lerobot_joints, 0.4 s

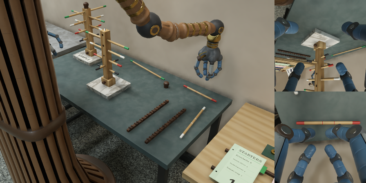R joints 18 33 13 52 -6 -84 -59, 703 -523 914, 0 1 -100, 86 51 0, 36, tips 0 -28 179, 28 0 179, 0 28 179, -28 0 179. L joints -49 -55 42 120 64 -58 -109, 333 323 981, 24 -49 -84, 37 84 -39, 120, tips 0 70 179, 70 0 179, 0 -70 179, -69 0 179. Torso joints 656. Camera -573 -856 1657, 70 44 -56, 53 -84 1
{"right_j1.pos": 18.4, "right_j2.pos": 33.0, "right_j3.pos": 12.7, "right_j4.pos": 51.7, "right_j5.pos": -6.4, "right_j6.pos": -84.3, "right_j7.pos": -59.3, "right_grip.pos": 19, "right_thumb_x.pos": 0.0, "right_thumb_y.pos": -27.9, "right_thumb_z.pos": 178.7, "right_index_x.pos": 27.8, "right_index_y.pos": 0.2, "right_index_z.pos": 178.7, "right_middle_x.pos": -0.1, "right_middle_y.pos": 28.0, "right_middle_z.pos": 178.8, "right_ring_x.pos": -27.8, "right_ring_y.pos": 0.0, "right_ring_z.pos": 178.9, "left_j1.pos": -49.1, "left_j2.pos": -54.7, "left_j3.pos": 42.1, "left_j4.pos": 119.8, "left_j5.pos": 64.5, "left_j6.pos": -58.0, "left_j7.pos": -108.8, "left_grip.pos": 61, "left_thumb_x.pos": 0.0, "left_thumb_y.pos": 69.5, "left_thumb_z.pos": 179.0, "left_index_x.pos": 69.9, "left_index_y.pos": -0.2, "left_index_z.pos": 179.1, "left_middle_x.pos": 0.1, "left_middle_y.pos": -69.7, "left_middle_z.pos": 179.0, "left_ring_x.pos": -69.3, "left_ring_y.pos": 0.0, "left_ring_z.pos": 179.0, "t1.pos": 656.4}

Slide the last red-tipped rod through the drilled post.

{"right_j1.pos": 24.2, "right_j2.pos": 37.8, "right_j3.pos": 12.6, "right_j4.pos": 43.3, "right_j5.pos": -7.6, "right_j6.pos": -80.4, "right_j7.pos": -63.9, "right_grip.pos": 19, "right_thumb_x.pos": 0.0, "right_thumb_y.pos": -27.8, "right_thumb_z.pos": 178.6, "right_index_x.pos": 28.6, "right_index_y.pos": 0.1, "right_index_z.pos": 179.2, "right_middle_x.pos": -0.2, "right_middle_y.pos": 28.0, "right_middle_z.pos": 178.8, "right_ring_x.pos": -28.3, "right_ring_y.pos": -0.2, "right_ring_z.pos": 179.3, "left_j1.pos": -49.1, "left_j2.pos": -54.7, "left_j3.pos": 42.1, "left_j4.pos": 119.8, "left_j5.pos": 64.5, "left_j6.pos": -58.0, "left_j7.pos": -108.8, "left_grip.pos": 61, "left_thumb_x.pos": 0.0, "left_thumb_y.pos": 69.6, "left_thumb_z.pos": 179.0, "left_index_x.pos": 69.3, "left_index_y.pos": -0.5, "left_index_z.pos": 179.2, "left_middle_x.pos": 0.0, "left_middle_y.pos": -70.0, "left_middle_z.pos": 179.2, "left_ring_x.pos": -69.7, "left_ring_y.pos": 0.0, "left_ring_z.pos": 179.0, "t1.pos": 656.4}
